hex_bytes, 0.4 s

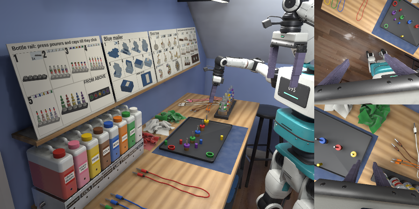R 360 508 1505, -15 99 4, 21 0 98, 45. L 456 210 855, 0 100 0, -12 0 99, 128. Base. Camera 1548, 0 34 94, 100 0 0

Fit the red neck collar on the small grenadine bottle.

9FC3E191C87084C544A66800800800800800800000800800800
